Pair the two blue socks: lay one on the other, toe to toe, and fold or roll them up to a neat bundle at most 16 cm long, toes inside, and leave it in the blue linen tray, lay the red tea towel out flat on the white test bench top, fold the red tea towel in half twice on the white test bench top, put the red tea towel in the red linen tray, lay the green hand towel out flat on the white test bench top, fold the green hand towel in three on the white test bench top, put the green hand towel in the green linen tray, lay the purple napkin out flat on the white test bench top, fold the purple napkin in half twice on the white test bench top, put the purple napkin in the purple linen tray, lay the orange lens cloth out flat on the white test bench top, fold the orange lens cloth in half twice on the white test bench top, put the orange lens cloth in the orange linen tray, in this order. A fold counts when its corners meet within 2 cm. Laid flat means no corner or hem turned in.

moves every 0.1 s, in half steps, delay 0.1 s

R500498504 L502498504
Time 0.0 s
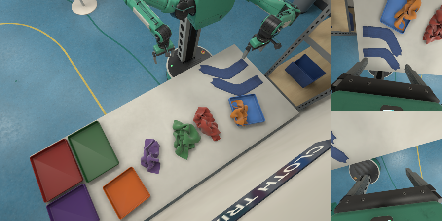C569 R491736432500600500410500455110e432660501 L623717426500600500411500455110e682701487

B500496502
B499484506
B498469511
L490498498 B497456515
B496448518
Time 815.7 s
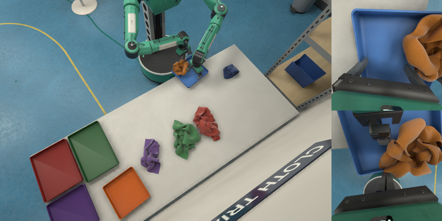C569 R529799476508599488422499437002e438734451 L549802445498600502447498585108e588732528

Re500494500
Re500494500
R492480522e500494498
Re500494498
Re500494500
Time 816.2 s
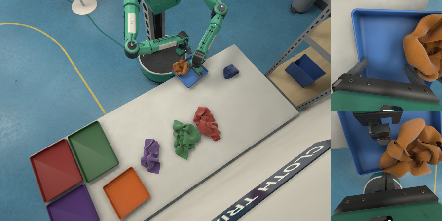C569 R529798476508599488422499437002e438734451 L549802445498600502447497584108e588732528

Re500492500
Re500492498
Re500494498
Re500494498
Re500494500
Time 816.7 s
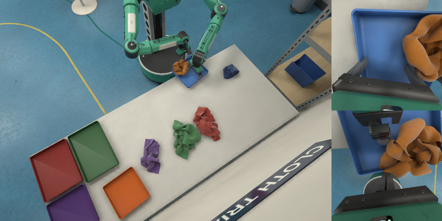C569 R529798476508599488422499437002e438734451 L549802445498600502447497584108e588732528

Re500494500
Re500492498
Re500494498
Re500494500
Re500492500
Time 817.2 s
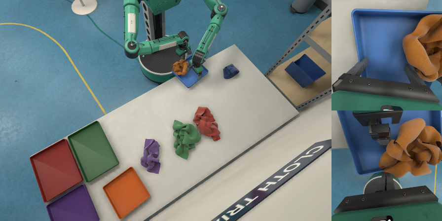C569 R529798476508599488422499437002e438734451 L549802445498600502447497584108e588731528

Re500494498
R492480522e500494498
Re500494498
R492478524e500492500
Re500494500
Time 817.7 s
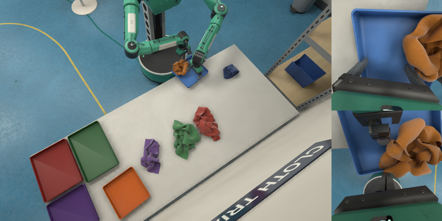C569 R529798476508599488422499437002e438734451 L549802445498600502447497584108e588732528

Re500492498
Re500494498
Re500494498
Re500494500
Re500494500
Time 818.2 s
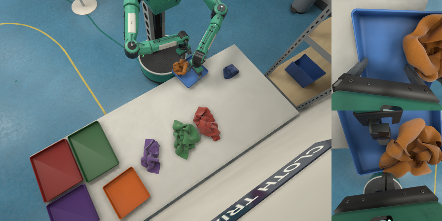C569 R529798476508599488422499437002e438733451 L549802445498600502447497585108e588732528

Re500492498
Re500494498
Re500494498
Re500492500
Re498494500
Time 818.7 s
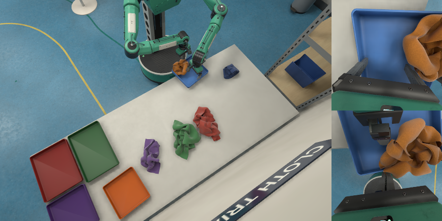C569 R529798476508599488422499437002e438733451 L549802445498600502447497585108e588732528

Re500494498
Re500494498
Re500494498
Re500492498
Re500494498
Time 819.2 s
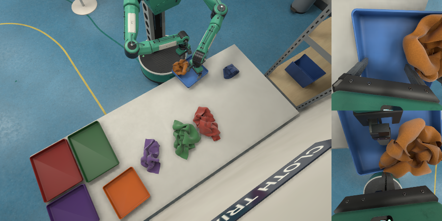C569 R529798476508599488422499437002e438734451 L549802445498600502447497585108e588732528

Re498492500
Re498492500
Re500494498
Re500496498
Re500494498
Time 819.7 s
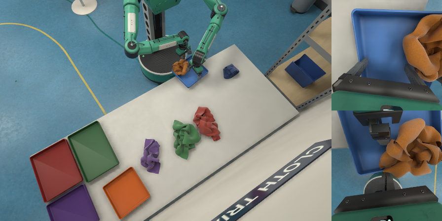C569 R529798476508599488422499437002e438733451 L549802445498600502447497585108e588732528

Re500492500
Re500494500
Re500492498
Re500494498
Re500494498
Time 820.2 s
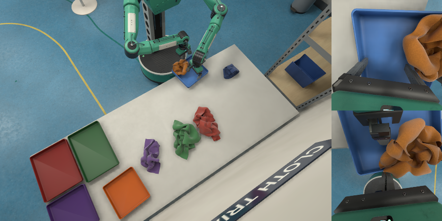C569 R529798476508599488422499437002e438733451 L549802445498600502447497585108e588732528

Re500494500
R492480520e500494500
R494484518e500494500
R496486514e502496498
R500488512e504496498
